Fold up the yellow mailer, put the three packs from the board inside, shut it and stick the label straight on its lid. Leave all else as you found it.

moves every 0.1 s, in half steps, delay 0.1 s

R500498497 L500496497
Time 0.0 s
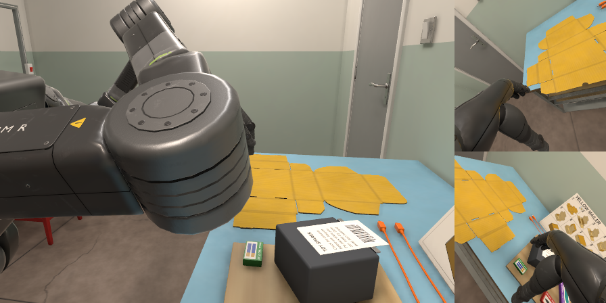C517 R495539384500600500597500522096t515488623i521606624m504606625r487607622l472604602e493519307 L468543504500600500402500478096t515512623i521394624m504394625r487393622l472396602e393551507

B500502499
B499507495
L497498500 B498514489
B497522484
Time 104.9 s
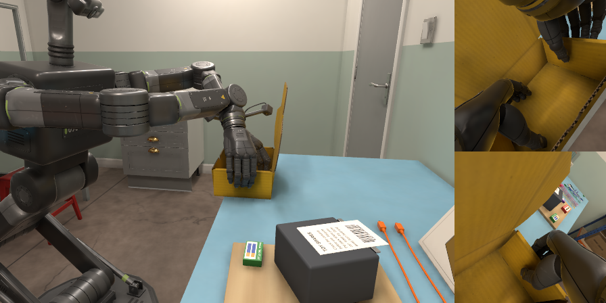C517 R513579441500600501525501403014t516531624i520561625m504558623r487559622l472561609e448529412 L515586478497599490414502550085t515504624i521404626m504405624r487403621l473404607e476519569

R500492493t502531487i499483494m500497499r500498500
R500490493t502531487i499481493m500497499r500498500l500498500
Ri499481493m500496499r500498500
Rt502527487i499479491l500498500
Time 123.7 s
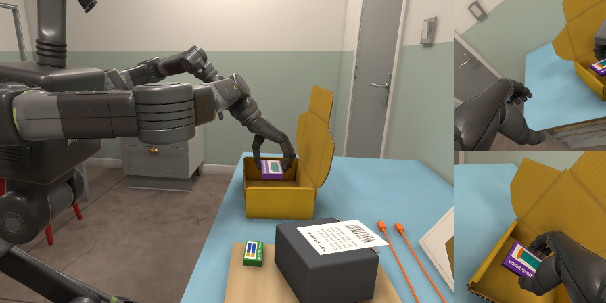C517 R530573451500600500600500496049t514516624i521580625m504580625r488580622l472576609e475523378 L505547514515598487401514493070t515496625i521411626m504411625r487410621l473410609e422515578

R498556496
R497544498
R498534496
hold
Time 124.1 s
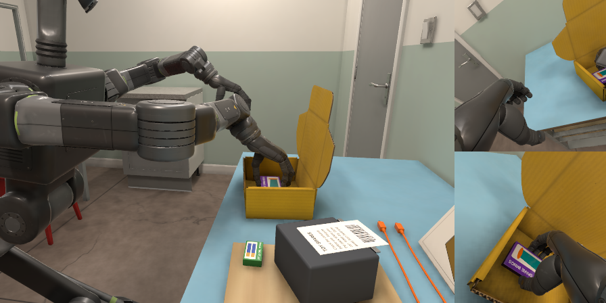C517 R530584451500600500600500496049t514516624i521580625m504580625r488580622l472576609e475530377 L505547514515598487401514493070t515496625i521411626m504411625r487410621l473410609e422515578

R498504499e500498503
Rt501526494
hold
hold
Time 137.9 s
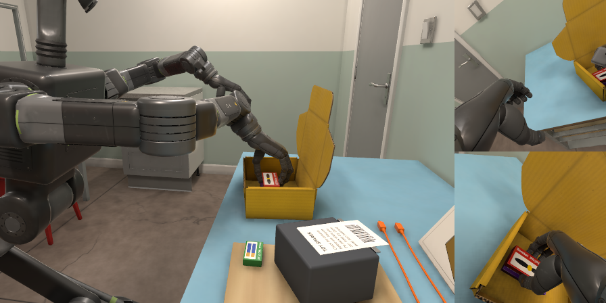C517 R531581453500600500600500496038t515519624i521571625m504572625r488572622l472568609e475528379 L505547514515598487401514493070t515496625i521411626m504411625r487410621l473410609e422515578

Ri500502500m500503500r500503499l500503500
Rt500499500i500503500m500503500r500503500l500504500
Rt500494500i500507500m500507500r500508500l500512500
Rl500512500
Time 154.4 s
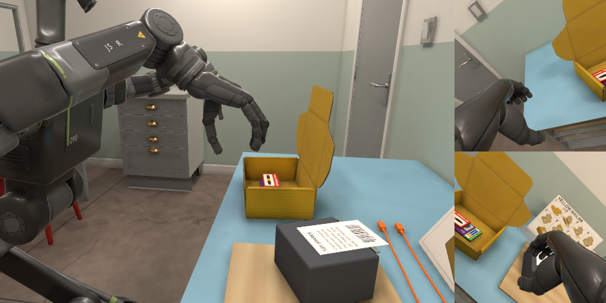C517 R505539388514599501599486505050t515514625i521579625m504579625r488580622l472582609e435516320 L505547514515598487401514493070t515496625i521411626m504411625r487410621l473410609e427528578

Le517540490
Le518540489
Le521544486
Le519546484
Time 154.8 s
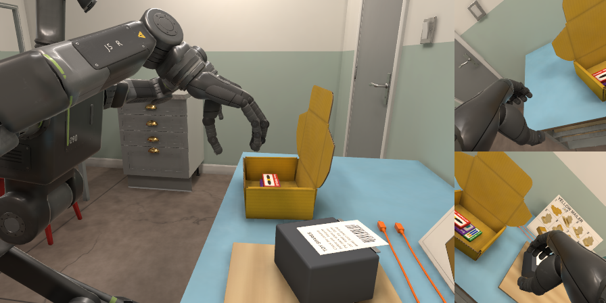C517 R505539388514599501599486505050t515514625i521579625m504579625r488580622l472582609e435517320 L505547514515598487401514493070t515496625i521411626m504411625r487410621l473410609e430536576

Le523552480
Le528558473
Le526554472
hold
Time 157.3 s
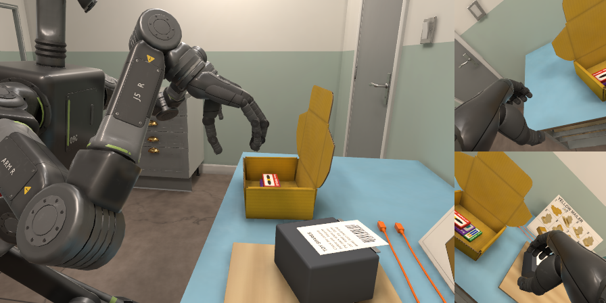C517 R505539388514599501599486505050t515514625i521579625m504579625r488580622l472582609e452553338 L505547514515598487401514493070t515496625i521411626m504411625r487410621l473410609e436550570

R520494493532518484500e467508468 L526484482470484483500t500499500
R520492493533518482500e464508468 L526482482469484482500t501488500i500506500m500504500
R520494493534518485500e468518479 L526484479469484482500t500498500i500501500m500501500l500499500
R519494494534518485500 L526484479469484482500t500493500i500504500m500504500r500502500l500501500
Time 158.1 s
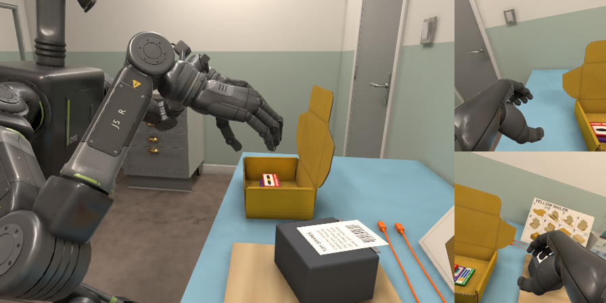C517 R514537388537587534592471474050t515514625i521579625m504579625r488580622l472582609e442560333 L517541506541580456410527465061t515491625i521415625m504415626r487413621l472412609e436560566

R521496496532518484500 L526486479470484483500t500498500i500503501
R518496496532518484500t500498500i500502500m500502500r500502500l500502500 L524486478470486483500t500492500i500507500m500504500
R518498496532518484500 L526488479469486482500t500499500i500500499m499500500
R518500496532518484500l500501500 L526488479469484482500t500500499i500500499m500501500r500502500l500502500
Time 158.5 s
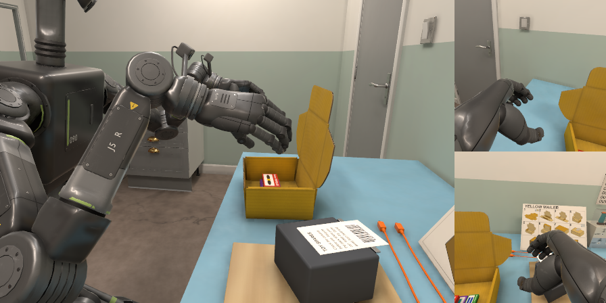C517 R519536387551572546584469456051t515514625i521580625m504580625r488580622l472583609e439569335 L523539501554564446418527450056t515489625i521418626m504417626r487415621l472413609e438568560

R519498494532518484500 L527488478469484482500t500502500
R519500494532518484500 L528488476470486483500m500501500r500502500
R520498497532518484500 L535496476478498486500
R520500500532516484500 L543506479487514490500
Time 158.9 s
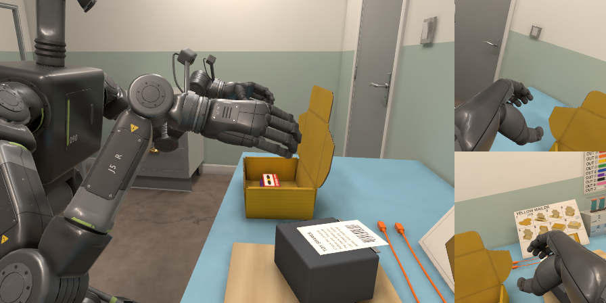C517 R523535386564555553574472439054t515513625i521581625m504581625r488582622l472584609e436578341 L529536497567545440427524436056t515489624i521418625m504417626r487417621l473415609e440578550

R528502503525504486500 L550516483496526492500
R540508507516490489500 L554520485500534493500
R550516510506476492500e497498490 L554520485502538491500
R558522513500466493500e501482476 L552516487502536494500
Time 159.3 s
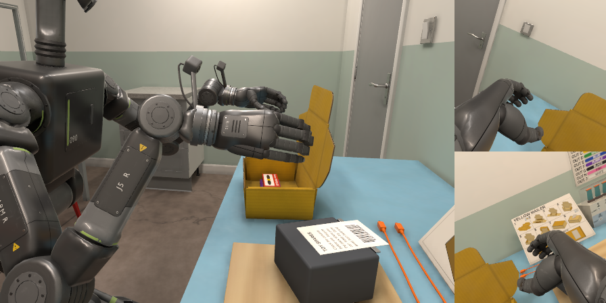C517 R529535387570539559570476433054t515513625i521581625m504581625r488582622l472584609e435584348 L538538492559538429419525446056t515489624i521418625m504418626r487417621l472415609e441579548

R560520513498462493500 L533508492501524496500
R556514509498464493500 L513498500
R535510503499476494500
hold
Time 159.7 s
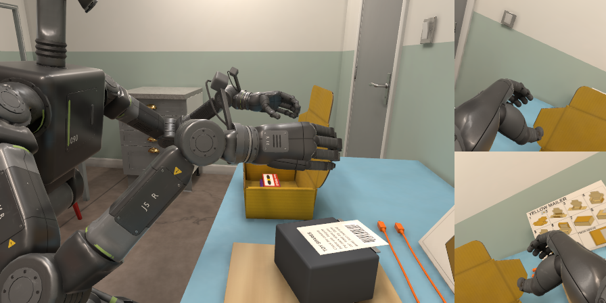C517 R541540390556537574583473451054t515513625i521581625m504581625r488582622l472584609e436579343 L546541490547537420412528462056t515489624i521418625m504418626r487417621l472415609e443574551

hold
R497496500
L497498500
hold
hold
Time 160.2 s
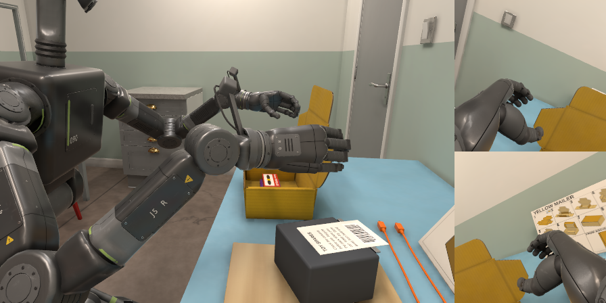C517 R543540390553536577585472455054t515513625i521581625m504581625r488582622l472584609e437578342 L545541490547537420412528461056t515489624i521418625m504418626r487417621l472415609e443573551

L499498502
R499496502
hold
L497498500
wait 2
R510506517497494500500 L509506482501506498500
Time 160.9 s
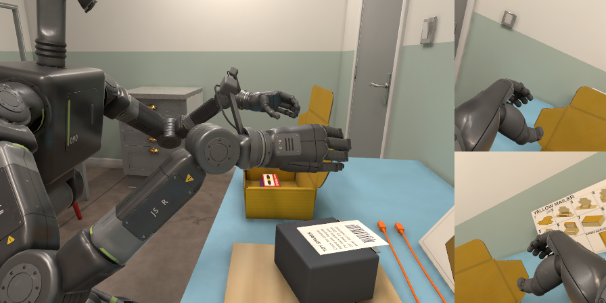C517 R543540390553536577585472455054t515513625i521581625m504581625r488582622l472584609e437578342 L545541490547537420412528461056t515489624i521418625m504418626r487417621l472415609e443573552

R522512534496488499500 L522514464504512498500
R531516545494484501500 L529520454506516499500
R531516545494484501500 L529518454504516501500
R529516544496484499500 L526516455504516501500
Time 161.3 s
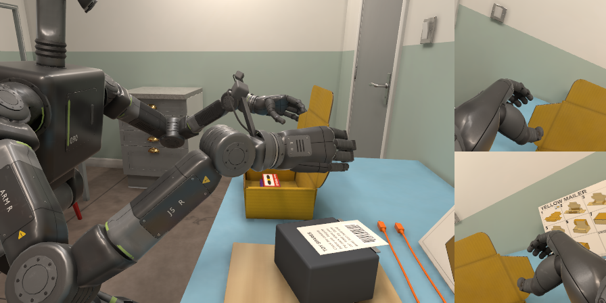C517 R548543397546538580588471463054t515513625i521581625m504581625r488582622l472584609e441576344 L550545484541538417409529469056t515489624i521418625m504418626r487417621l472415609e446572549

R527516540496486499500 L524514458506514499500
R518510526 L515508474
R506502512498496499500 L506502489
L498498499500500500500
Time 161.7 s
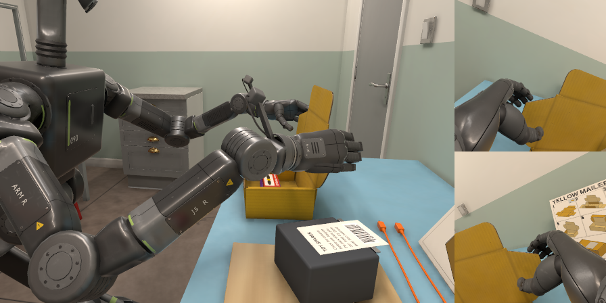C517 R552546404540540582591470471054t515513625i521581625m504581625r488582622l472584609e446574347 L554547477534541415407530477056t515489624i521418625m504418626r487417621l472415609e452570545

Rt500503500i500497500m500498500r500497500l500496500 Lt500498500i500503501m500503500r500503500l500502500
Rt500505500i500495500m500495500r500495500l500494500 Lt500495500i500505501m500505500r500505500l500504500
Rt500505500i500495500r500495500l500494500 Li500505500m500505500r500505500
Rt500505500i500495500m500496500r500495500l500494500 Lt500496500i500505500m500505500r500505500l500504500
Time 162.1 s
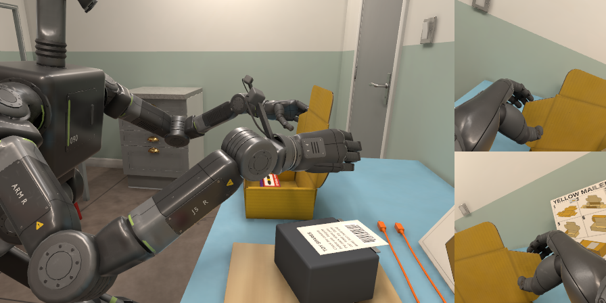C517 R552546404540540582591470471047t515516625i521577625m504578625r488578622l472579609e446574347 L554547477534541415407530477049t515486624i521422626m504421626r487421621l473419610e452570545

Rt500504500i500495500m500496500r500495500l500494500 Lt500496500i500505500m500506500r500505500l500504500
Rt500504500i500495500m500496500r500495500l500494500 Lt500496500i500505500m500506500r500505500l500504500
Rt500504500i500495500m500496500r500495500l500495500 Lt500496500i500506500m500506500r500505500l500504500
Rt500505500i500495500m500496500r500495500l500495500 Lt500496500i500506500m500506500r500505500l500504500
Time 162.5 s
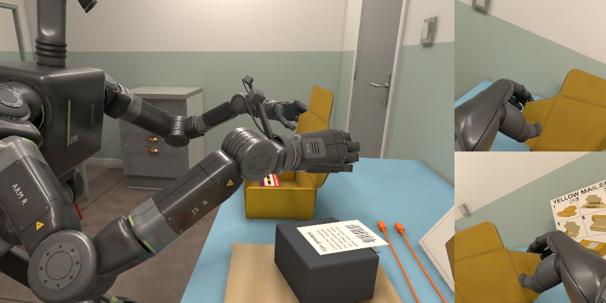C517 R552546404540540582591470471036t515521625i521571625m504573625r488572622l472571609e446574347 L554547477534541415407530477038t515481625i521428626m504429626r487427621l472424609e452570545

Rt500505500i500495500m500496500r500495500l500495500 Lt500496500i500505500m500506500r500505500l500504500
Rt500505500i500495500m500496500r500495500l500495500 Lt500495500i500506500m500506500r500505500l500504500
Rt500505500i500495500m500496500r500495500l500495500 Lt500495500i500506500m500506500r500505500l500504500
Rt500505499i500495500m500496500r500495500l500495500 Lt500495500i500506500m500506500r500505500l500505500
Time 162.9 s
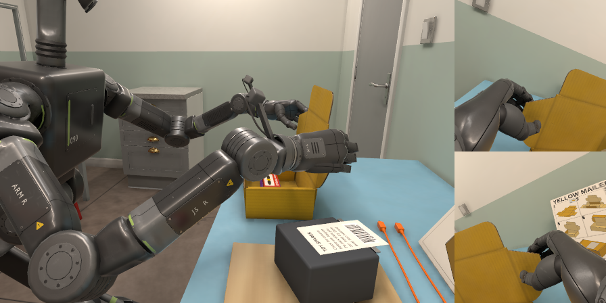C517 R552546404540540582591470471026t515526625i521566625m504568625r488566622l472566609e446574347 L554547477534541415407530477027t515477625i521435626m504435626r487433621l472428609e452570545

R498498499t500505500i500495500m500496500r500495500l500495500 Lt500495500i500506500m500506500r500505500l500505500
Rt500504500i500495500m500496500r500495500l501495500 Lt500495500i500506500m500506500r500505500l500506500
Rt500504500i500495500m500496500r500495500l501495500 Lt500495500i500506500m500506500r500505500l500506500
Rt500505500i500495500m500496500r500495500l500495500 Lt500495500i500506500m500506500r500505500l500506500
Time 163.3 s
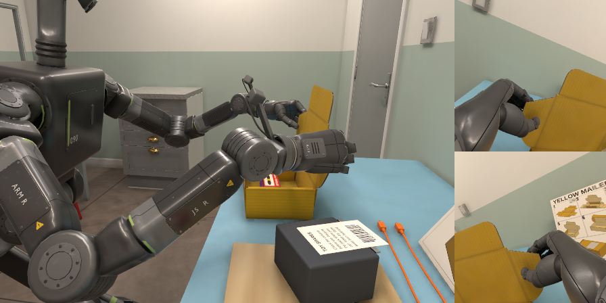C517 R552546404540540582591470471014t515532625i521559625m504563625r488560622l472559609e446574347 L554547477534541415407530477013t515470625i521442626m504443626r487439622l472435610e452570545

Rt500505500i500495500m500496500r500495500l500495500 Lt500494500i500506500r500505500l500506500
Rt500505500i500494500m500496500r500495500 Lt500494499m500503499r500505500l500506500
Rt499500500i500499500m500496501r500496500 Lt500498499r500506500l500507500
Rm500496500 Lt500492497i499506497m500502498r500507500l501509500
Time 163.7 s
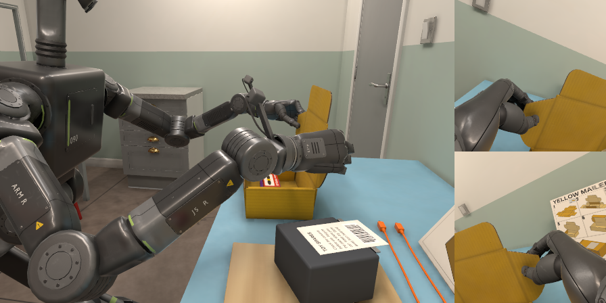C517 R552546404540540583591470471006t515535625i521555627m504557625r488553622l472553609e446574347 L554547477534541415407530477003t515466625i521447626m504449625r487446622l472443610e452570545

Rm500495500 Lt501485495i499509496m500503498
Rt500506499i500496499m500499500r500497500l500498500 Lt501481494i499510496m500504499
Rt501512497i499492498m500499499l500497500 Lt501483494m500503499
Rt501518494i499489496m500498498 Li499512496m500503499r500501500
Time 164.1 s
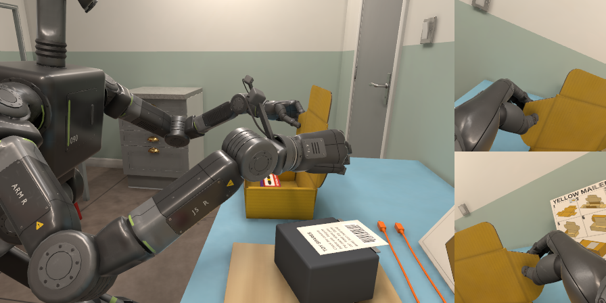C517 R552546404540540583591470471003t515536625i521554626m504553625r487550622l472552609e446574347 L554548477534541415407530478000t516463624i521447626m504451624r487452622l473451610e452570545

R496498502500502500500t501519493i499489496m500497498 L496496499500498500500i499512495m501504498
R489498504504514505500t501519493i499488496m500497499r500499500l500499500 L489498494498488503500e498512493
R480498507506526509500r500498499 L482498491494476508500e494528478
R476498509509534512500i499488495r501496498 L478496489492468511500
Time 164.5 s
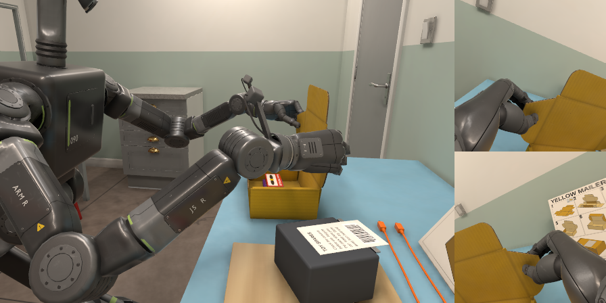C517 R552546404541540582590471468000t515538624i521553626m504552624r487549622l472550609e446575348 L553547477536541416408529475000t516463624i521449626m504451625r487453622l473451610e452571545

R476496509509534512500t501517494 L477496488490466513500t501485495i499511496r501502499
R476498512510534510500 L480496487490464513500
R476498515510536510500 L481496486490464513500
R480496520512536511500e508524563 L482494481490464510500
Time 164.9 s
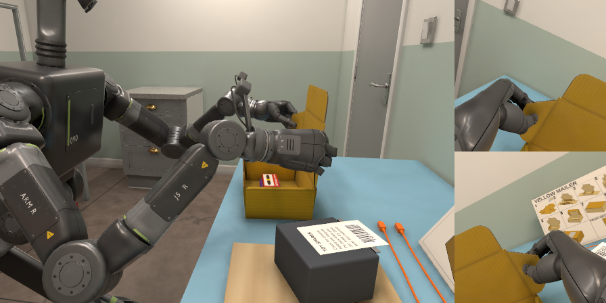C517 R547546405558540571581481444000t515539624i522553626m504552624r488549622l472550609e444582356 L550547476553540425415518450000t515463624i521449626m505451625r488452622l473451610e450579537

R482496524513536510500e513518567 L481494478490466510500
R484496528512534507500e513516570 L482496474488466509500
R483498530512534507500e515508561 L483498470488466506500t503486495i499510496m500506497r501504498
R481498533512534507500e518498546 L479500467488464506500e512514427
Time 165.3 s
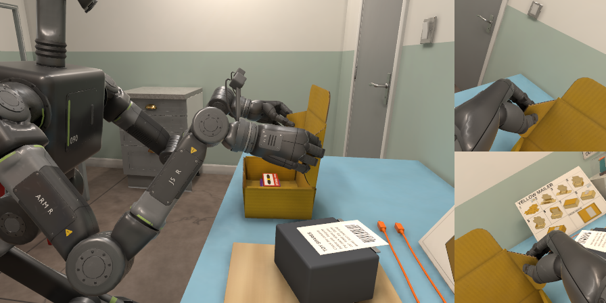C517 R545546407570539560568490427000t515540624i522553626m504552624r488549622l472549609e446587368 L547547474565540435427510433000t515463624i521449626m505451625r488453622l473451610e452584525

R477500530512534507500e518492536 L475502469490466507500r500502499e513504442
R471506533511534506500e515494531 L468506469490466507500t502485494r499500500e513498460
R465512534509532504500e512494527 L461512469491468506500e513496470
R461516533509530504500e511496528 L458516466492470504500e511496471
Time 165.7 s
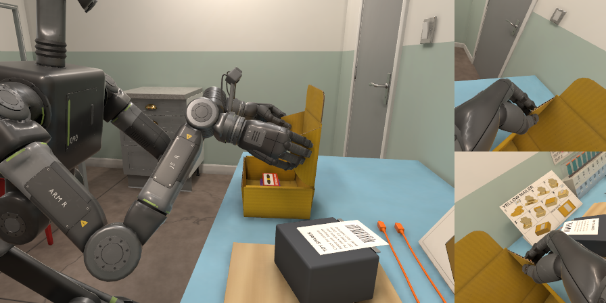C517 R541547412582538542546499411000t515539624i522553626m504552624r488549622l472549609e449586376 L543548470579538452448501415000t515463624i521448626m504450625r487454621l473451610e454585514

R461520533509528504500t502516494m500496498l500499500e507502538 L458518469492472504500e506502462
R463526530510518503500e492512531 L462524474489482504500t502485495m501508495r501502499e491512471
R465534524512506501500e477524518 L464532481489494502500
R468540516510498500500t501514495m501494497r501493497e468530503 L467538488490502500500t501486495m500511494r501503498
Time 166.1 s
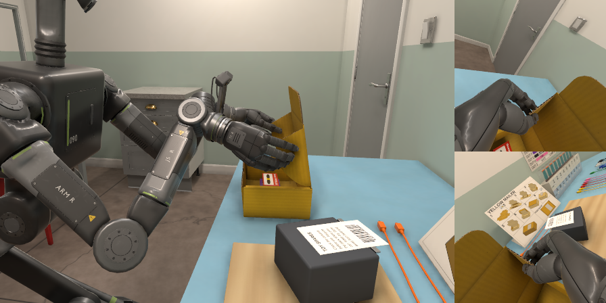C517 R533550415589535529529505404000t516540624i522555627m504554625r487551623l472549609e450586381 L535551467587536465465495407001t516463624i522446627m505447626r487452622l473451610e455586508

R472544511509496502500e464530495 L469540492490504500500
R475546504510494500500e460528483 L474542498490506500500
R478544499512492501500e463522465 L478540503490510500500
R486532499509492502500t501514495i498485494r502491495e477512470 L485530504t501487496i498514495
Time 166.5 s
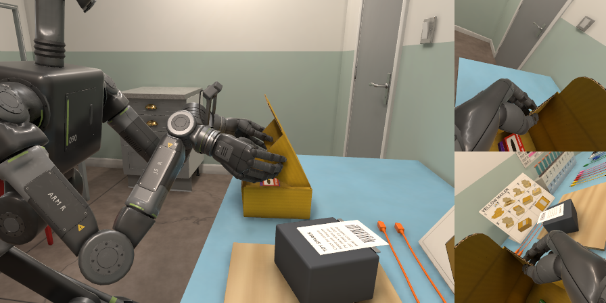C517 R528556415590531531529510405000t515539624i522554626m505554625r487552624l472548609e443592380 L530557468587532463464490407000t516463624i522447626m502449625r487452622l473451610e448591510

R496516502
Rt503516495i498488496r502490495 L499504494498504503500
Lt501485495i499510495
hold
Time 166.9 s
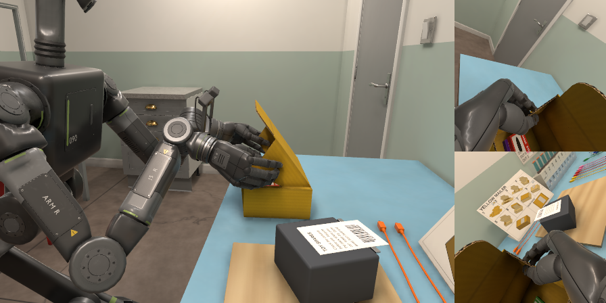C517 R526559414590530532530511405000t515538624i522553626m505554625r487553623l472548609e440593376 L528560468587531461463489408000t516464624i520449626m502449625r487452622l473451610e444594513

Rt501508498i499494498m500497499r501496498 L499504494
Rt500501500i501500500m500501500r500501500
Rt500499500i501501500l500501500
Rt500499500i500501500m500502500r500501500l500502500 Li500510497m503511494
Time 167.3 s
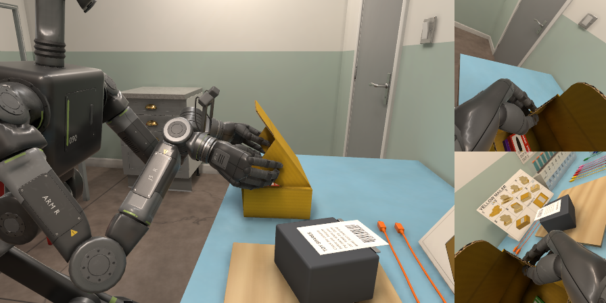C517 R526559414589530533531512406003t515536625i523554627m505555625r487554623l472548609e440593376 L528560468587531461463489408000t515464624i520448625m502449625r487452622l473451610e444594513

Rt500499499i499501499r500502500l500503500
Rt500498500i500503500m500503500r500502500l500504500 L499502494
Rt500492500i500509498m500509500r500510499l499512500 Lt499486495r501502499l498499500
Rt500492500i500513498m499511500r500511499l499516500
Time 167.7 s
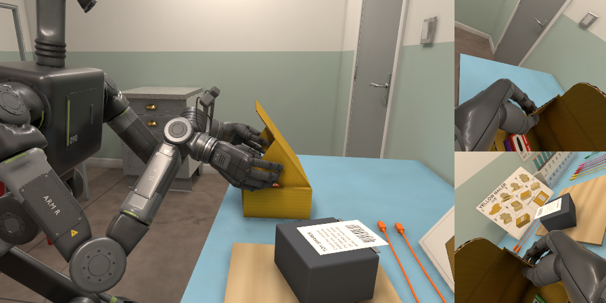C517 R527560415589531534531513406008t515535624i522557627m505557625r487556624l473552609e440593376 L528560468587531461463489408000t517464624i521449626m506449625r487452621l474452609e444594513

Rt500496500i499511498m499510500r501509498l500512500
Ri498505500m499503500l500507500 Li499508497l499500500
Ri499498501m500498500r500500499
Ri500496501r500499500l500501500
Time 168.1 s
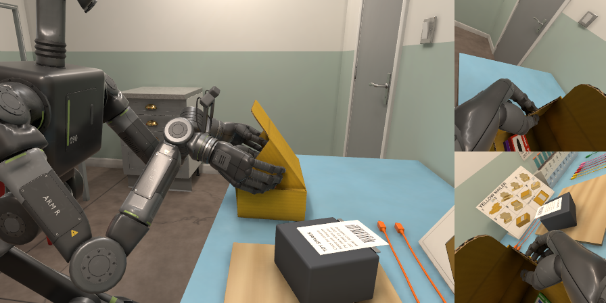C517 R527560415589531534532513406026t515528625i521570625m504568625r488567621l472567609e440593376 L528560468586532460462488408000t516465624i521450625m506451625r487452621l473451609e444594512

R484498501
R459496502 Lt498484495i500506497l501500500
R438494503
R429494505i499498500m500498500e476514495 Li500505498m499509494l499500500
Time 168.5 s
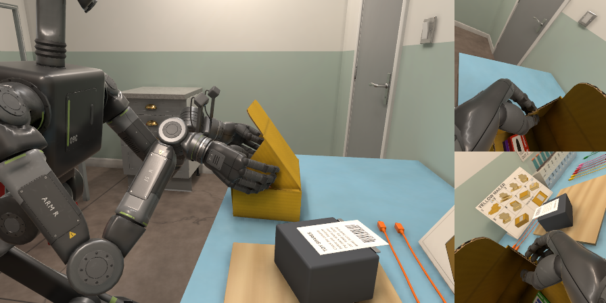C517 R524560415589531534532513406024t515528625i521567626m504567625r488566621l472568609e439594376 L528560468586532460461488408000t516465624i521451625m506451625r487452621l474451609e444594513

R438490486m500499500
R455480454
R471470426
R477466413e487490438
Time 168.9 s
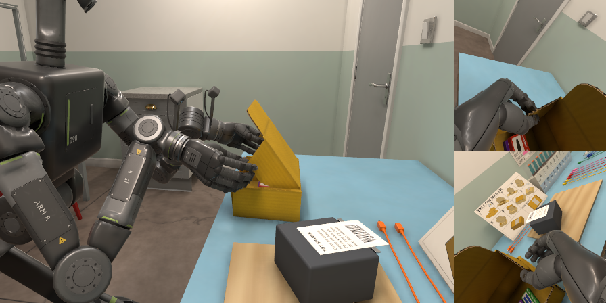C517 R512558412588531534532513406022t515528625i520565626m504565625r488566621l472568609e434597373 L528560468586531460461488409000t516465624i521451625m506451624r487452621l474452609e444594513

R484468428496492499500t500499500i501503500m500503500r500502500l500502500e489484432
R494472461489480502500e492480434
R504474485484470501500t500496500i500504500m500504500r500503500l500504500e495476439
R506474495480464500500
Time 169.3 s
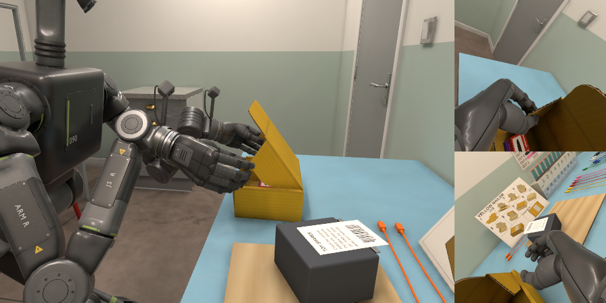C517 R509551398585534541540509409026t515527625i521567626m504568625r488568621l472570609e431594360 L528560468586532460461488409000t516465625i521451625m506451624r487452621l473451609e444594513

R505476496480464500500t500496500i500503500m500503500r500503500l500503500
R506474495480464500500r500503500l500502500
R508472496482464501500t501497500i500503500m500503500r500504500l500503500
R510474497482464501500t501497500i500503500m500503500l500503500 Li499504499
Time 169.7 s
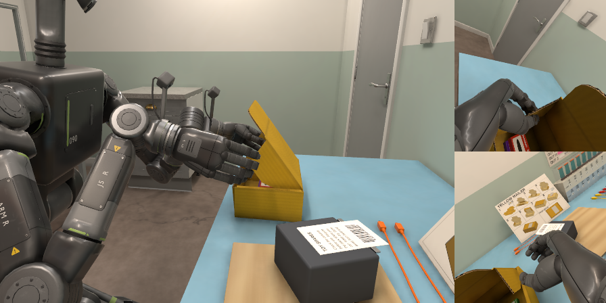C517 R510547398573540555561497421033t514523625i521571626m504571625r488572621l473573609e431588349 L528560468586532460461488409000t516465625i521451625m506451624r487452621l473451609e444594513

R508474499482464501500t500497500i500503500m500503500r500503500l500503500
R508474499481464498500t500497500i500503500m500503500r500503500l500503500e498452446
R510474497481464498500t500496500i500503500m500503500r500503500l500503500e498450449
R510476497480464500500i500503500m500503500r500503500l500503500e501452456
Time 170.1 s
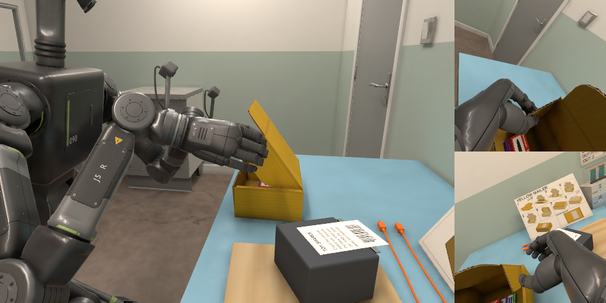C517 R512542398557549566579488440041t515519625i521575626m504575625r488576622l473577609e430580338 L528560468586532460461488409000t516465625i521451625m506451624r487452621l473451609e444594513

R510476500482464501500t500497500i500503500m500503500r500503500l500503500e503452465
R510476500482464501500t500497500i500503500m500503500r500503500l500503500
R508474499482466501500t500496500i500504500m500503500r500503500l500503500
R508476499480464500500t500496500m500504500r500503500l500504500
